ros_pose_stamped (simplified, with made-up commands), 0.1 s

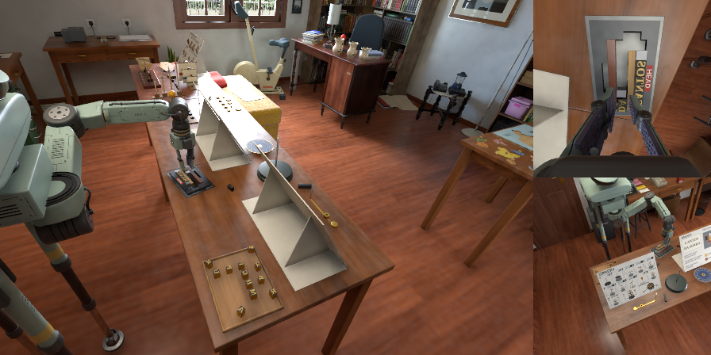R 597 319 66, -1 0 -100, -97 -24 0, 23. Base. Camera 457 -680 746, 37 71 -60, 90 -42 6
pose: {position: {x: 0.5971, y: 0.3193, z: 0.0661}, orientation: {x: 0.789, y: -0.615, z: -0.002, w: 0.001}}
gripper: {position: 0.0226}
base: {forward: 0.0000, left: 0.0000, turn_left: 0.000}

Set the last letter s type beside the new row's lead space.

pose: {position: {x: 0.5974, y: 0.3180, z: 0.0909}, orientation: {x: 0.790, y: -0.613, z: -0.002, w: 0.001}}
base: {forward: 0.0000, left: -0.0002, turn_left: 0.000}
